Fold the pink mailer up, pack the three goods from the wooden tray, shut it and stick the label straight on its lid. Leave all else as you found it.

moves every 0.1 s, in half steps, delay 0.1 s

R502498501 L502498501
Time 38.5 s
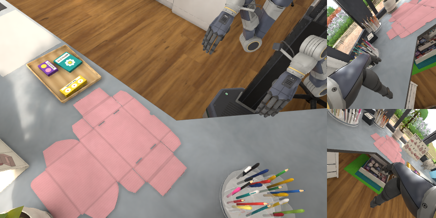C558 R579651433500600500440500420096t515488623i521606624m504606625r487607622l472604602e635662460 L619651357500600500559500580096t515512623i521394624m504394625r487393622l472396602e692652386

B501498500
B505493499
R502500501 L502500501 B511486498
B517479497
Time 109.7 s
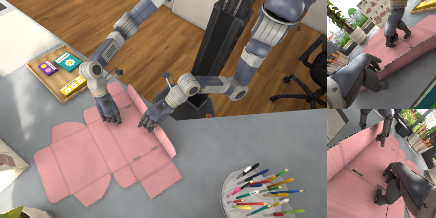C558 R467700357500600501555501417028t516517606i516577607m506544574r490540566l479539560e475650449 L509690349489599493583514554054t515483625i521398625m504430625r488432621l473418611e604675389

Lt500496500m500505500r500504500
Lt500496500m500505500r500504500
Lt500496500m500505500r500504500
Lt500496500m500505500r500504500
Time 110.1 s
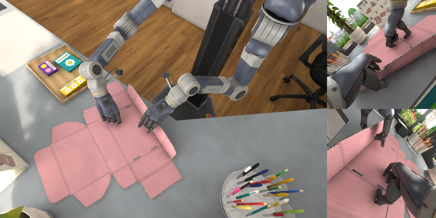C558 R467700357500600501555501417028t516517606i516577607m506544574r490540566l479539560e475650449 L509690349489599493583514554046t515479625i521398625m504437625r488437621l472410609e604675389

Lt500496500m500505500r500504500
Lt500496500m500505500r500504500
Lt500496500m500505500r500504500
Lt500496500m500505500r500504500
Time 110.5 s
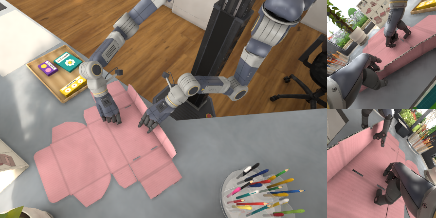C558 R467700357500600501555501417028t516517606i516577607m506544574r490540566l479539560e475650449 L509690349488599493583514554039t515474625i521398625m504443626r488442621l472410609e604675389

Ri499506504 Lt500496500m500506500r500504500
Lt500496500r500504500
Lt500496500m500501500r500504500
hold
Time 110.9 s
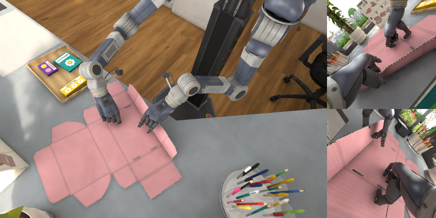C558 R467700357500600501555501417028t516517606i516577607m506544574r490540566l479539560e475650449 L509690349488599493583514554031t516469625i521398625m504448626r488447621l472410609e604675389

Lt499496500
Ri498506505 Lt499496500
Lt500496500
Lt500500499m500501499r499495501
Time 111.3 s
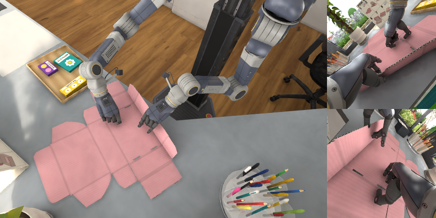C558 R467700357500600501555501417028t516517606i516578607m506544574r490540566l479539560e475650449 L509690349489599493583514554028t515465625i521398625m504448626r488449621l472410609e604675389

Lt501488496i500505502m500504498r500479500
Lt503477490i500512503m500507496l500501500
Lt504471486i500516503m500509495
Lt503476488m501511494r500495500l500502500
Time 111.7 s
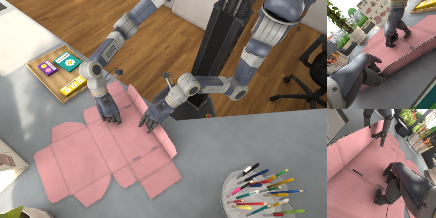C558 R467700357500600501555501417028t516517606i516577607m506544574r490540566l479539560e475650449 L509690349489599493583514554019t515460623i521406627m504446626r488430622l472411609e604675389

Ri499505505 Lt503480491m501514493l500502501
Lt503482491i500502500l500503501
L500498500500500500500i501494498m501515492r500508500
Li501509500r499512497
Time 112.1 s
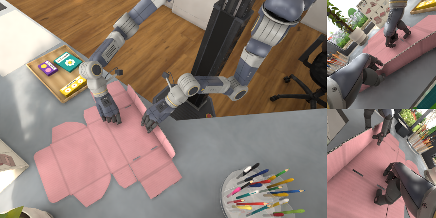C558 R467700357500600501555501417028t516517606i516577607m506544574r490540566l479539560e475650449 L509690349488599493583514554012t515457622i521415629m502445626r488428622l472413610e604675389

Ri498505505 Li502514500r499512496
Ri498506505 Lt500481491i501514500r500512496
Li499513499m496515493r501511495
Li499513498r502511494
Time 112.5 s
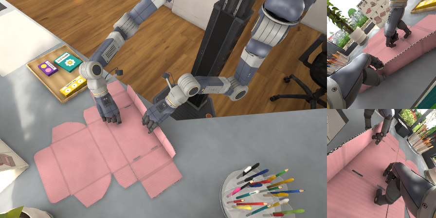C558 R467700357500600501555501417028t516517606i516576607m506544574r490540566l479539560e475650449 L509690348489599492583514554007t518458622i524425628m510446626r487444618l472414610e604675389

Ri498507505 Li498513498r502511494
Lt500480490i498513497r502510494
Li498513497m496513493r501510494
hold
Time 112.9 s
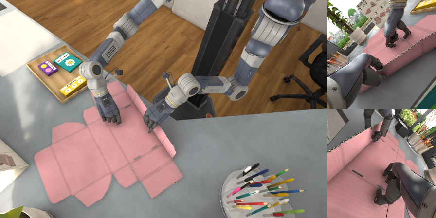C558 R467700357500600501555501417028t516517606i516577607m506544574r490540566l479539560e475650449 L509690349488599493583514554000t517460623i522441625m508448626r489448615l472414610e604675389

hold
Ri498507505
hold
Lr500491503
Ri498508505 Lr501492502
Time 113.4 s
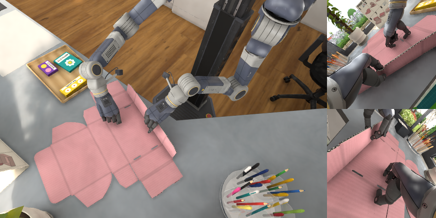C558 R467700357500600501555501417028t516517606i516577607m506544574r490540566l479539560e475650449 L509690349488599493583514553000t517460623i522446624m508448626r488448615l472414610e604675389

Lr502492502
Lr500492501
Lr499492501
Lr498495501
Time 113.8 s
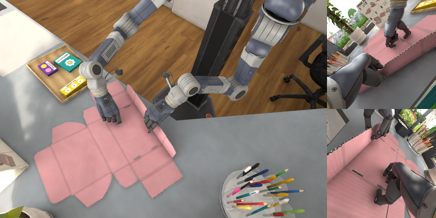C558 R467700357500600501555501417028t516517606i516577607m506544574r490540566l479539560e475650449 L509690349488599492583514554000t517459622i522445625m508447626r489435618l472414610e604675389

hold
hold
hold
hold
R501498504
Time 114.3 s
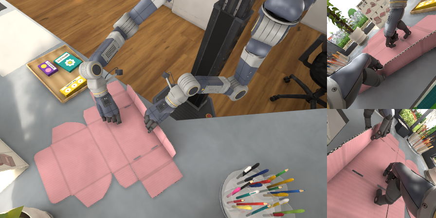C558 R467700357500600501555501417028t516517606i516577607m506544574r490540566l479539560e475650449 L509690349488599492583514554000t517459622i522445625m508447626r487434619l472414610e604675389

R501474502
R502456499
R498446501i501497498
R489454512498500501500i502493496 L507500508500498500500
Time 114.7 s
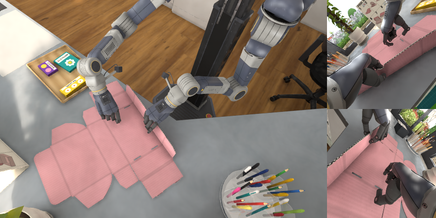C558 R466691358498600503555503417031t516517606i515582611m506544574r490540566l479539560e473648449 L509690349489599492583514554000t517459622i522445625m508447626r487434619l472414610e604675389

R482468521496498498500 L508500512500496500500
R470480529496498495500i501496497 L510500518500496500500
R462490533496498495500i500499499 L511500522500494500500
R459496536496498495500 L515500529500492500500
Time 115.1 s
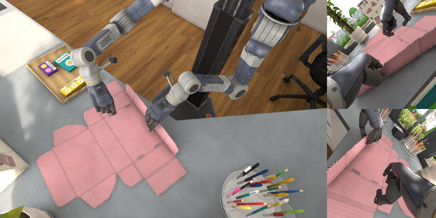C558 R460687363501600500556499417028t516517606i516577607m506544574r490540566l479539560e471647453 L510690352489599492581514557000t517458622i522445625m508447626r487434619l472414610e606675392

R459498538495498497500e490494522 L518498535500490500500
R458496537495498497500 L517498538500490500500
R457494535495498497500 L520500538500490500500
R457496535496498495500 L522500540502490499500
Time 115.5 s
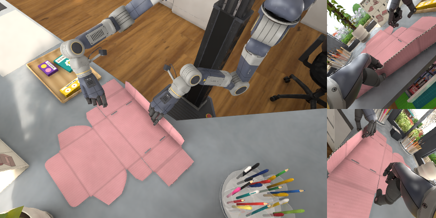C558 R449687372504600495558493419028t516517606i516577608m506544574r490540566l479539560e469646457 L515690361489599491576514563000t517458622i522444625m508447626r487434619l472414610e609675399

R459496538497498497500 L520500541502490499500
R459496538496498498500 L519498542500490500500
R459496538495498497500 L520498541500490500500
R459496538495496497500 L520500538500490500500
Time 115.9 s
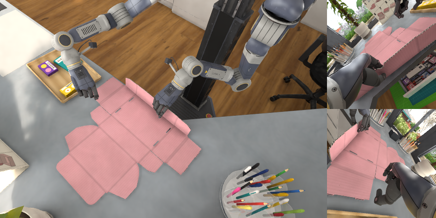C558 R440686379507599492559490420028t516517606i516577608m506544574r490540566l479539560e468645460 L518690369490599490572514568000t517458622i522444625m508447626r487434619l472414610e613675404

R461498537495496497500 L519500534500490500500
R459496536496498495500 L516500531502492499500
R459494536496498495500 L515498526502492499500
R458492534495498497500 L513498521500494500500
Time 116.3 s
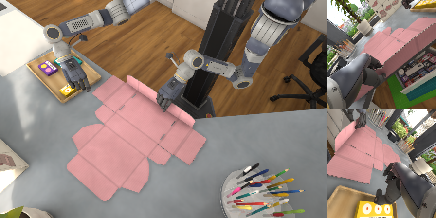C558 R429685388511599488560484422028t516517606i516577608m506544574r490540566l479539560e465641461 L522690377491599490567514573000t517458622i522444625m508447626r487434619l472414610e616674407

R460492533496498498500 L510500515500496500500
R477494520
R495498507500500500500
hold
